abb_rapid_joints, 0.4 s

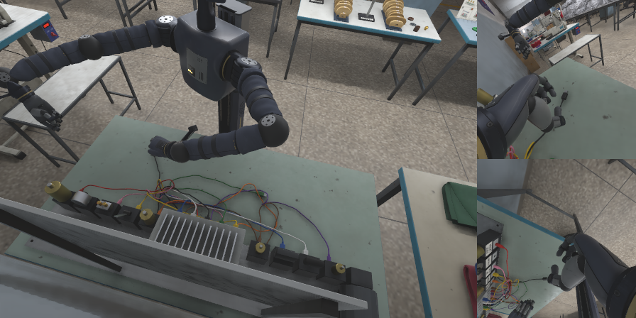R joints 86 29 -81 28 -65 99 -103, 656 -242 154, -24 91 -34, 9 -33 -94, 10, tips 18 29 107, 18 65 108, 6 43 74, -10 41 66, -22 40 59. L joints 105 55 -126 113 -30 29 119, 428 104 93, -15 -31 -94, -26 93 -27, 13, tips 17 -27 106, 17 -67 108, 7 -43 75, -10 -40 66, -21 -39 60. Torso joints 654. Base. Camera 684 677 862, -46 -34 -82, -65 76 5
T_ROB_R: MoveAbsJ [86.3,28.7,-81.1,28.4,-65.5,98.5,-102.6], vmax, fine, tool0;
T_ROB_R: g_MoveTo 10.5;
T_ROB_R: Set_thumb [17.7,28.6,106.7];
T_ROB_R: Set_index [17.9,65.0,107.9];
T_ROB_R: Set_middle [6.0,43.2,74.2];
T_ROB_R: Set_ring [-10.1,40.5,65.8];
T_ROB_R: Set_little [-21.7,39.6,59.4];
T_ROB_L: MoveAbsJ [105.2,54.8,-126.2,113.1,-30.4,29.2,118.7], vmax, fine, tool0;
T_ROB_L: g_MoveTo 13.0;
T_ROB_L: Set_thumb [16.9,-27.1,106.0];
T_ROB_L: Set_index [17.4,-66.8,107.7];
T_ROB_L: Set_middle [6.5,-43.4,74.6];
T_ROB_L: Set_ring [-10.0,-39.9,65.9];
T_ROB_L: Set_little [-21.0,-38.8,59.7];
Set_torso [654.3];
Set_base [0.0,0.0,0.0];

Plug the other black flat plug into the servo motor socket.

T_ROB_R: MoveAbsJ [86.3,28.6,-81.1,28.2,-65.5,98.5,-102.7], vmax, fine, tool0;
T_ROB_R: Set_thumb [17.4,28.3,106.1];
T_ROB_R: Set_index [17.9,65.6,107.9];
T_ROB_R: Set_middle [5.9,43.5,73.9];
T_ROB_R: Set_ring [-10.0,40.5,65.9];
T_ROB_R: Set_little [-21.6,39.6,59.5];
T_ROB_L: MoveAbsJ [110.9,47.9,-137.2,120.4,-30.8,3.3,132.1], vmax, fine, tool0;
T_ROB_L: g_MoveTo 13.1;
T_ROB_L: Set_thumb [16.8,-26.9,106.1];
T_ROB_L: Set_index [16.8,-66.8,107.6];
T_ROB_L: Set_middle [6.5,-43.4,74.7];
T_ROB_L: Set_ring [-10.1,-39.9,65.8];
T_ROB_L: Set_little [-20.8,-38.8,59.7];
